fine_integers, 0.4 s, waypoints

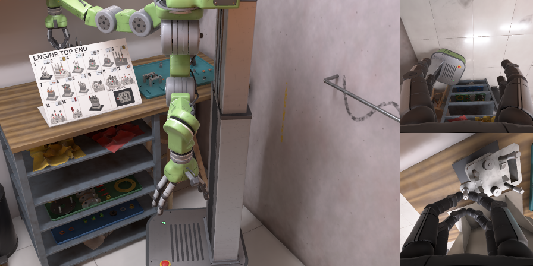R 585 -512 1016, 0 0 -100, -99 -10 0, 7, tips 19 -12 147, 18 10 147, -18 7 147, -18 -6 147. L 96 468 924, 0 0 -100, 93 37 0, 126, tips 18 74 147, 18 -74 147, -18 -74 147, -18 74 147. Base. Camera 159 1439 1782, -10 -84 -54, -99 10 2
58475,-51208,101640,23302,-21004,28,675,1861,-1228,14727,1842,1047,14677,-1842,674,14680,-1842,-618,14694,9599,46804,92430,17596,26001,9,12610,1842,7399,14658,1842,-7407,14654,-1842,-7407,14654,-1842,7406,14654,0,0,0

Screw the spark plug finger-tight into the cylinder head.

59373,-51357,101658,17123,-26281,-28,0,1861,567,13876,1842,-1489,13377,-1842,-1382,13474,-1842,1437,13439,9610,46816,92425,17597,26002,-9,12610,1842,7401,14657,1842,-7408,14653,-1842,-7408,14653,-1842,7409,14653,6,-2,2
